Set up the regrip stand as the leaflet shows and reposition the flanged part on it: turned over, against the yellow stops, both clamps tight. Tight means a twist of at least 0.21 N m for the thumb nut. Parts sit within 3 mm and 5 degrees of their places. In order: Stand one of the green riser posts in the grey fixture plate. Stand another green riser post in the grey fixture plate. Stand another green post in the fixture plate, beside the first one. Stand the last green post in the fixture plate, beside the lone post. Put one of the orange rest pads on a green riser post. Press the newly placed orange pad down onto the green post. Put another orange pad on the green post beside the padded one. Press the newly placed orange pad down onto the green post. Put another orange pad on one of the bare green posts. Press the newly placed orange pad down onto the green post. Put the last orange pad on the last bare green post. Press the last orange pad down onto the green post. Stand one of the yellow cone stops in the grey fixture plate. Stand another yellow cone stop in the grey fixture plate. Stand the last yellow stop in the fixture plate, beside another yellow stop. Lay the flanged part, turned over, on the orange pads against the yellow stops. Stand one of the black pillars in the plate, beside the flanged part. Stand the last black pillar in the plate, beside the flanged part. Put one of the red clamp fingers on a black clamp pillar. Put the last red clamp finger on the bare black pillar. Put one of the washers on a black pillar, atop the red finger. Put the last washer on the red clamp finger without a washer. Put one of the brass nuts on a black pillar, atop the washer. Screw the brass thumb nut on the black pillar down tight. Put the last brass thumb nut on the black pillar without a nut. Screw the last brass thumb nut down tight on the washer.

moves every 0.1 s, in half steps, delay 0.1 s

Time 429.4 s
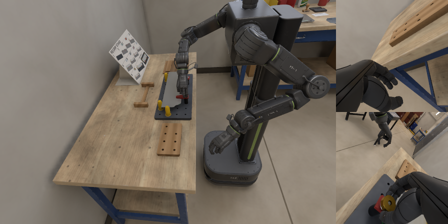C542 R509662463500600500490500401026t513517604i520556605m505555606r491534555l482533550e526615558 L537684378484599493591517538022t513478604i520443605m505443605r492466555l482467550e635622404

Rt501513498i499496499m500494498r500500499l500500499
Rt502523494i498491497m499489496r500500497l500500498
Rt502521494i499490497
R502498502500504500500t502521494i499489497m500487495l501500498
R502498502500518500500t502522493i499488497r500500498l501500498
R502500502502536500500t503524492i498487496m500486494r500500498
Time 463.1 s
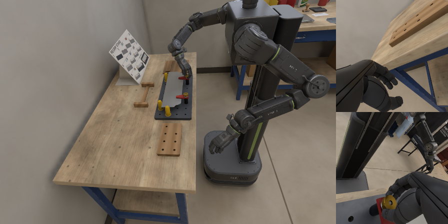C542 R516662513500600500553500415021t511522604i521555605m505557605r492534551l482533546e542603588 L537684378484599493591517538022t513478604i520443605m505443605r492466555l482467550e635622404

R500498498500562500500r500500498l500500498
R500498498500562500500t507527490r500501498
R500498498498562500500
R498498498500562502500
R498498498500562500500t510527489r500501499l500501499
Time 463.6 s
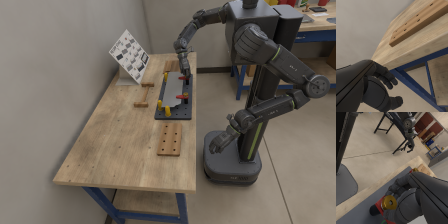C542 R516662513500600500512500401020t508523604i521555605m505556605r492534549l482533544e550601594 L537684378484598493591517538022t513478604i520443605m505443605r492466555l482467550e635622404

R500498500498552500500
hold
Rt512527489i497486495m500488495r500501499l500501499
R504498499500506500500
hold
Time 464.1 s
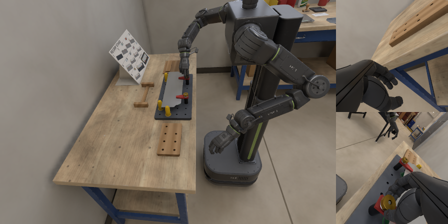C542 R515662512500600499486499401019t508523603i521555605m505555605r492536547l482535543e555601597 L537684378484599493591517538022t513478604i520443605m505443605r492466555l482467550e635622404

Rt514527489
hold
R504498501500504500500
R504498501502518500500t515528488
R504498501502536500500
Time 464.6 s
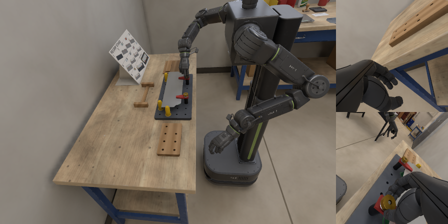C542 R515662512500600499485500401019t508523604i521555605m505555605r492536547l481535543e555601597 L537684378484599493591517538022t513478604i520443605m505443605r492466555l482467550e635622404

R504498499500550500500
R504498499500558500500
R504498499500560502500
R504498499500556502500t516528488i496485495m499487494
R504498499500542502500
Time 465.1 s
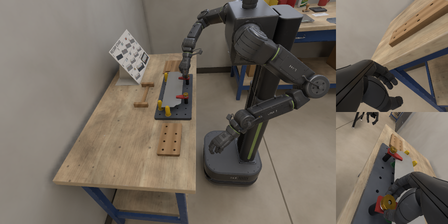C542 R515662513500600500455500411019t508523604i521555605m506555605r492536547l481535543e558603598 L537684378484599493591517538022t513478604i520443605m505443605r492466555l482467550e635622404

hold
Rt518529487
hold
hold
hold
R504500499500516498500
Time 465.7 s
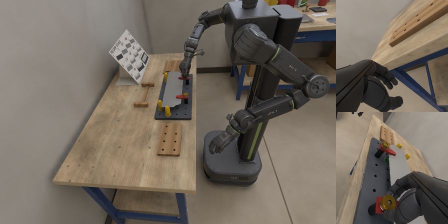C542 R515662513499600500440500420019t508523604i520555605m505555605r492536547l481535543e561605598 L537684378484599493591517538022t513478604i520443605m505443605r492466555l482467550e635622404

R504500499500532498500
R504500499500544500500e503516494
R504498499500548500500
R504498499500548500500
R502498498500548500500
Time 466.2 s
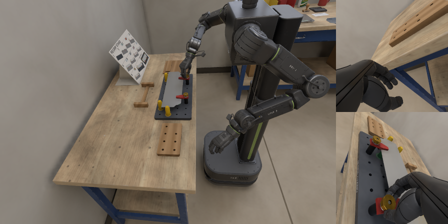C542 R515662513500600500426500432019t508523604i520555605m505555605r492536547l481535543e561607597 L537684378484599493591517538022t513478604i520443605m505443605r492466555l482467550e635622404

R504498497500536500500i497483494
R504498497
Ri498482493m500494497
hold
hold
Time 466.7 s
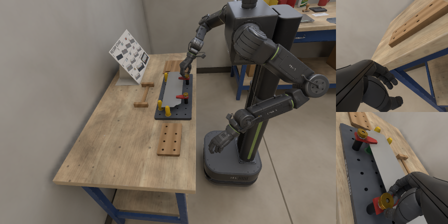C542 R515662514500600500413500450015t509525603i519556605m505549603r492536547l481535543e561611596 L537684378484599492591517538022t513478604i520443605m505443605r492466555l482467550e635622404

hold
Rt510514496i498490497m500498499
Rt499500500i499500500m500500501
Rt500499500i500501500m500501500
Rt502499500i501502500m500501500
R507500493t503499500i501502500m500501499
Rt503498500i500503500m500502499
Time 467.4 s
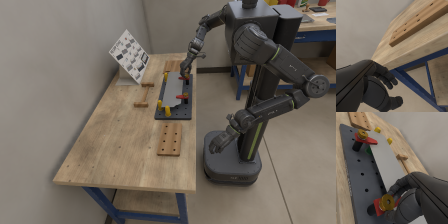C542 R515662513500600500413500450020t506522603i519558605m504552604r492536547l481535543e561611596 L537684378484599493591517538022t513478604i520443605m505443605r492466555l482467550e635622404

Rt505492500i500507500m501509500r500500502l500499503
Rt507492501i500505500m501512501r500499503
Rm501511502r500498506l501499505
Rt502499501m500505502l500500503
Rm500500501r500500503l500500502
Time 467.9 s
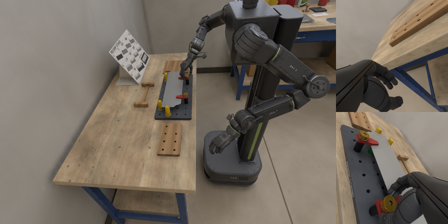C542 R516662512500600500413500450036t512514604i520564605m505563604r492535549l481534545e561611595 L537684378484599493591517538022t513478604i520443605m505443605r492466555l482467550e635622404

Rm500498500r500500502l500500501
R500498500502488500500r500500502l501499502
R500498500502468500500
R502500500500448500500
R500500500500438500500
